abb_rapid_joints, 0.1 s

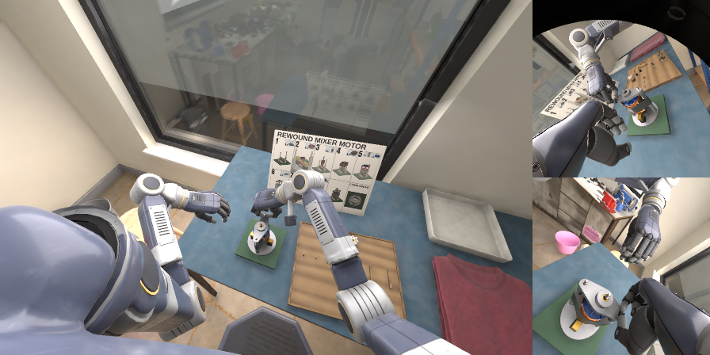R joints -26 35 -13 66 39 -80 -59, 423 147 133, -1 0 -100, -12 99 0, 0, tips 14 35 106, 18 56 109, 7 45 62, -10 43 56, -22 42 51. L joints 48 8 -2 99 52 -114 -89, 349 286 154, 10 -18 -98, -46 87 -21, 19, tips 15 -30 125, 21 -64 125, 4 -65 126, -12 -65 122, -28 -67 109. Torso joints 708. Base. Camera 104 28 764, 60 22 -77, 34 -94 0
T_ROB_R: MoveAbsJ [-25.8,34.8,-13.0,65.7,39.1,-80.2,-58.8], vmax, fine, tool0;
T_ROB_R: g_MoveTo 0.0;
T_ROB_R: Set_thumb [14.1,35.2,106.3];
T_ROB_R: Set_index [18.4,55.6,108.7];
T_ROB_R: Set_middle [6.5,44.7,62.4];
T_ROB_R: Set_ring [-10.1,43.4,55.7];
T_ROB_R: Set_little [-21.6,42.1,50.6];
T_ROB_L: MoveAbsJ [48.0,7.6,-2.0,99.2,52.2,-114.2,-88.9], vmax, fine, tool0;
T_ROB_L: g_MoveTo 19.4;
T_ROB_L: Set_thumb [15.0,-29.9,124.6];
T_ROB_L: Set_index [21.0,-64.0,125.3];
T_ROB_L: Set_middle [4.1,-64.5,125.5];
T_ROB_L: Set_ring [-12.4,-65.2,121.7];
T_ROB_L: Set_little [-27.6,-67.4,109.5];
Set_torso [708.1];
Set_base [0.0,0.0,0.0];

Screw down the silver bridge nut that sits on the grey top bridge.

T_ROB_R: MoveAbsJ [-25.8,34.7,-13.0,65.6,39.0,-80.0,-58.8], vmax, fine, tool0;
T_ROB_R: g_MoveTo 1.0;
T_ROB_R: Set_thumb [13.6,33.8,106.3];
T_ROB_R: Set_index [18.9,57.6,108.7];
T_ROB_R: Set_middle [6.5,44.7,62.3];
T_ROB_R: Set_ring [-10.2,43.6,55.6];
T_ROB_R: Set_little [-21.2,42.1,50.5];
T_ROB_L: MoveAbsJ [48.0,7.6,-2.0,99.2,52.1,-114.2,-88.9], vmax, fine, tool0;
T_ROB_L: Set_thumb [15.1,-29.5,124.7];
T_ROB_L: Set_index [21.0,-64.1,125.3];
T_ROB_L: Set_middle [4.1,-64.4,126.1];
T_ROB_L: Set_ring [-12.5,-65.7,121.7];
T_ROB_L: Set_little [-27.5,-67.3,109.4];
Set_base [0.2,0.0,0.0];
